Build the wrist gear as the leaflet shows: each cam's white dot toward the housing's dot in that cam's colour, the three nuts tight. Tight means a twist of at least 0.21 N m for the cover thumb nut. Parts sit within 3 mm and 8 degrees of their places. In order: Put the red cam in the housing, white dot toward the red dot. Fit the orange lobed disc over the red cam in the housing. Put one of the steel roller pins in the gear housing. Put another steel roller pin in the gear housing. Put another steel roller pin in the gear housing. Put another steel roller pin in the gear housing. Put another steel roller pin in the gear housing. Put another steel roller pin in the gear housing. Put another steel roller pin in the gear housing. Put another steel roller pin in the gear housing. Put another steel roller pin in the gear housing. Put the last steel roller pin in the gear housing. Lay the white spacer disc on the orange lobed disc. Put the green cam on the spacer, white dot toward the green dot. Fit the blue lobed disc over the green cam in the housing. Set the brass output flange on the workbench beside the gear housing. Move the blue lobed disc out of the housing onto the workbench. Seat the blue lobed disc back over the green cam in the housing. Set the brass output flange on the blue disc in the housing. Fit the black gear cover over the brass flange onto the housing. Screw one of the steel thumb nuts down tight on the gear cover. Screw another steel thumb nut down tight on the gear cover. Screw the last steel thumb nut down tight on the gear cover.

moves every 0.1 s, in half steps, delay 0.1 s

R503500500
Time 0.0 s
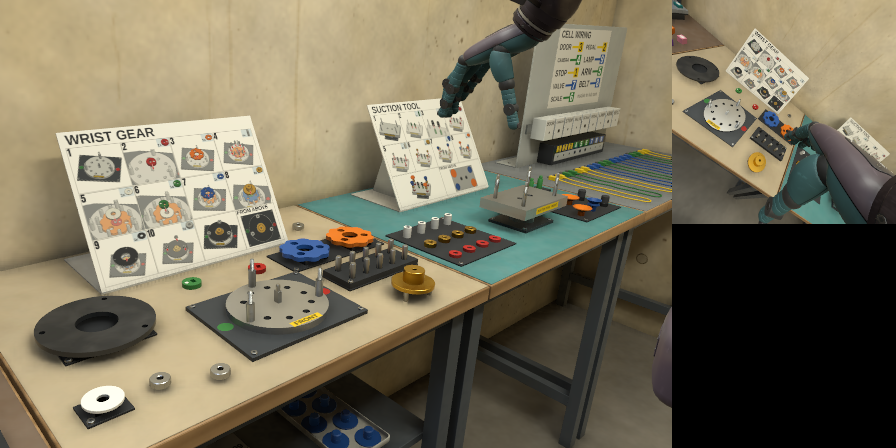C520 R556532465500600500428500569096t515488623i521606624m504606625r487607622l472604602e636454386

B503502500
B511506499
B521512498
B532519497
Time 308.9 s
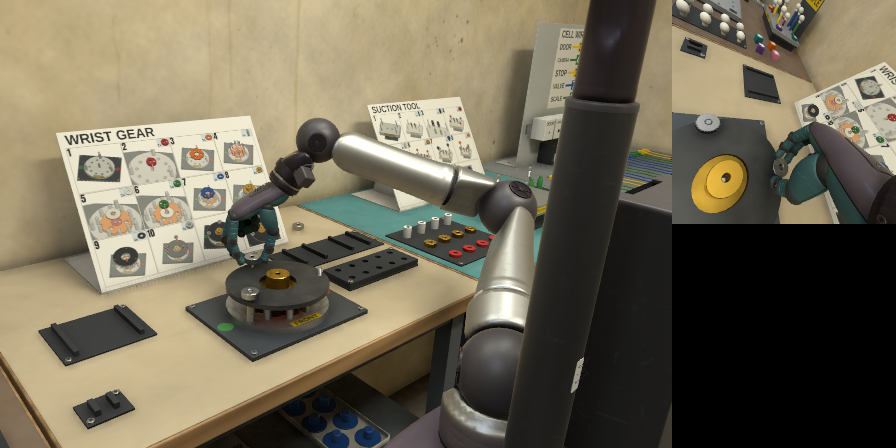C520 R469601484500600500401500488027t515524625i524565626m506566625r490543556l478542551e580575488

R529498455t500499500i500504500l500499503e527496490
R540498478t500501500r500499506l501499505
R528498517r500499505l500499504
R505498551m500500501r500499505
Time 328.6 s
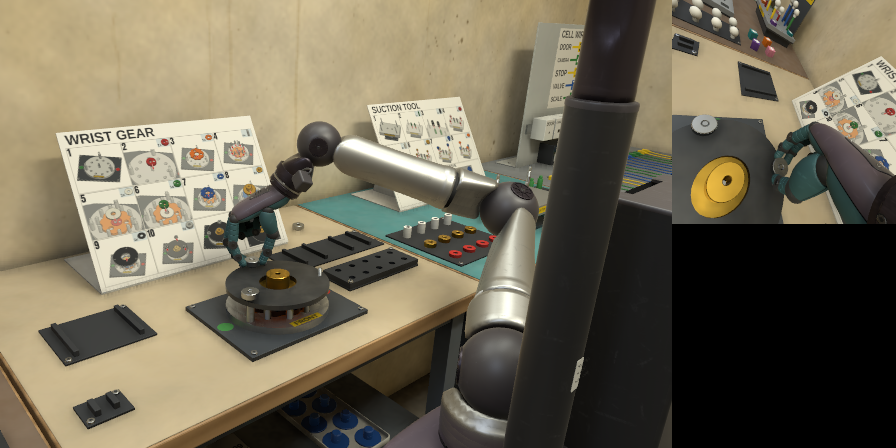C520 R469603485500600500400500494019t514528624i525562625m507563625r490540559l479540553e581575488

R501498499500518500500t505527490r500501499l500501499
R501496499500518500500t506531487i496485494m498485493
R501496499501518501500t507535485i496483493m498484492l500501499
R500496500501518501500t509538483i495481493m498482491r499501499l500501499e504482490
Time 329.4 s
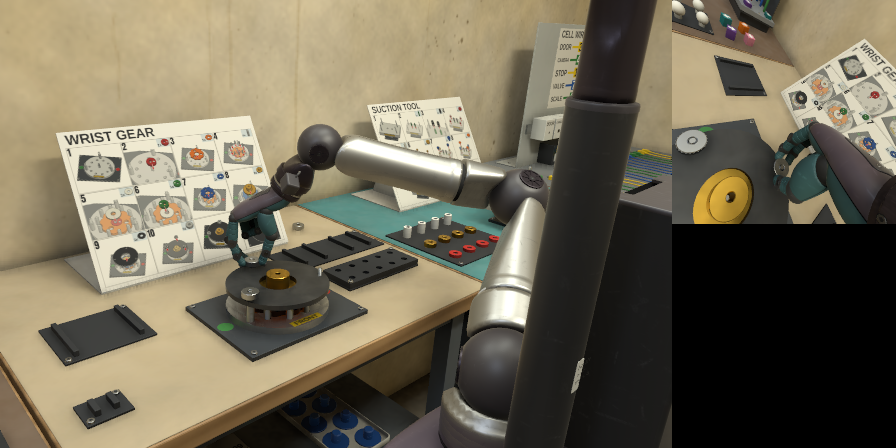C520 R468603484500600500401500515018t511529624i523561626m504563625r490542556l478542551e583568485

R500498503500506500500
hold
R499496499i494480491
hold
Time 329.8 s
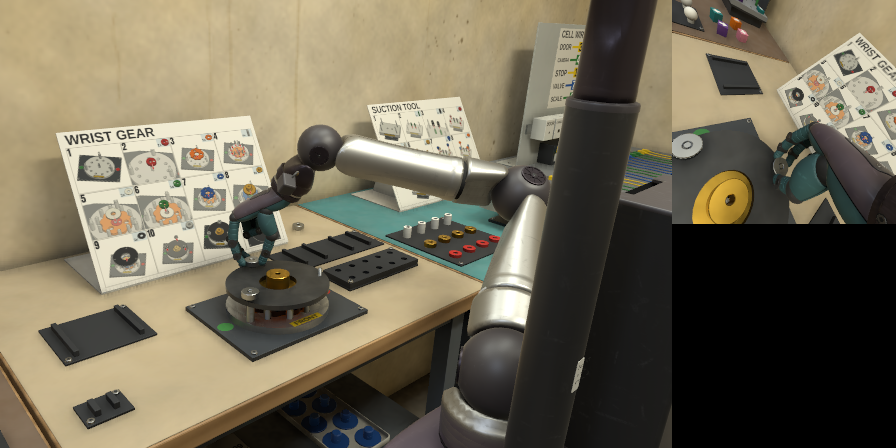C520 R469603485500600500402500519017t513529624i526561626m504561624r489542556l478542551e583567484

hold
R500496500500504500500
R500496500500508500500t512538482m502485493
R500496500500510500500
R500496500501512501500
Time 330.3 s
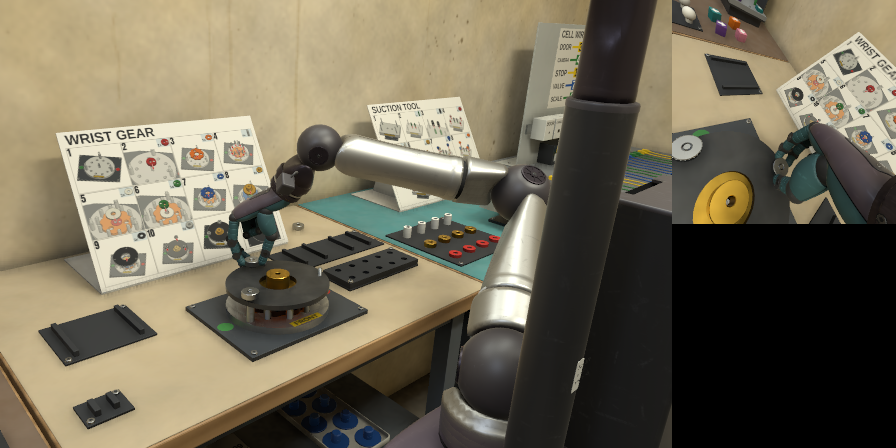C520 R469603485500600500402500520018t512529624i524562626m504561624r489542556l478542551e583566484

R499496496501512501500
R500496494501512499500
hold
hold
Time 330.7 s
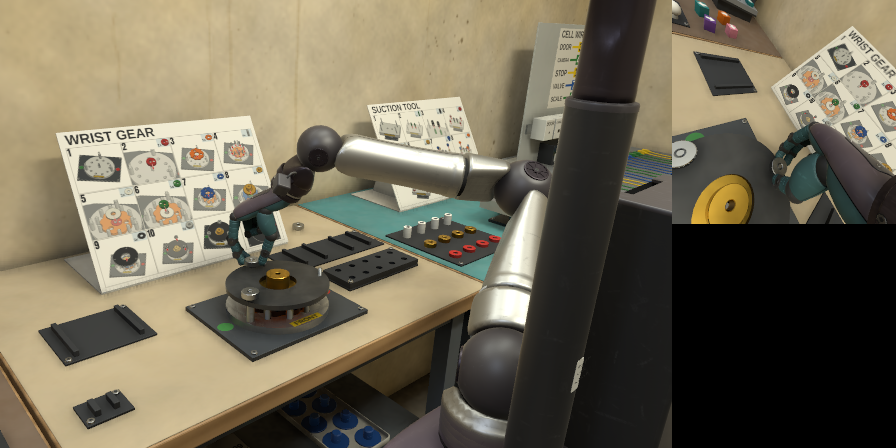C520 R469602485500600500404500527018t513529624i523563626m507561624r489542556l478542551e584564482

R499498496500502500500
Re499504504
hold
hold
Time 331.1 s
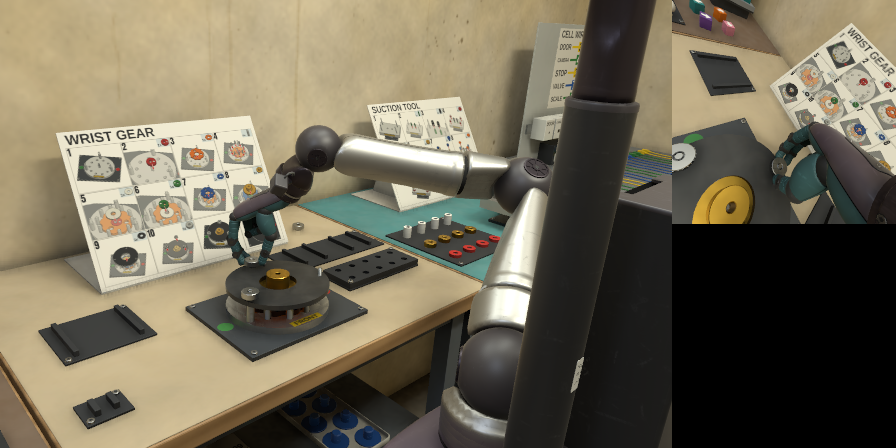C520 R469603485500600500404500528018t513529624i523563626m507561625r489542556l478542551e584563482

hold
R499496496500504500500
R499496496500508500500t513538482
R500496497500510500500
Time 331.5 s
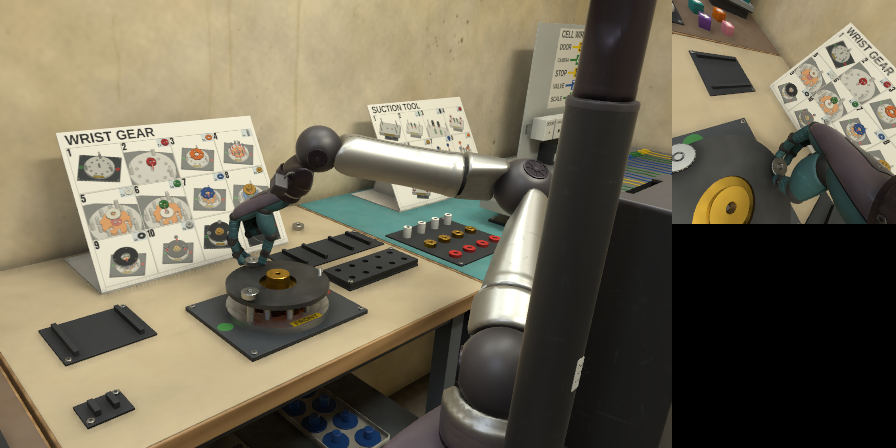C520 R469603485500600500404500529018t513529624i523563626m507561625r489542556l478542551e583563482

R500496497500512500500
R500498497500512500500
R499498496500512500500
hold
